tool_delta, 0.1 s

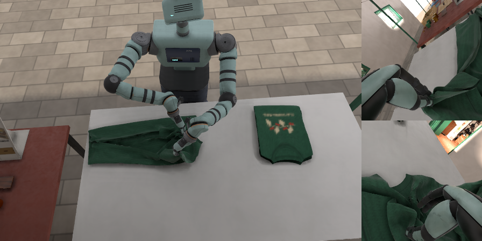R -46 1220 649, -4 100 8, 49 9 -87, 40, tips 13 13 104, 18 65 105, 3 66 105. L -55 1119 460, -11 99 -8, 78 14 61, 0, tips 13 -30 106, 18 -41 105, 6 -43 107. Base. Camera 1284, -3 87 50, 100 4 0

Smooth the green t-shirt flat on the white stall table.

R500497488501501500499t500500500i500501500m501500500 L500500500t503473488i497515493m498510494 B500500500
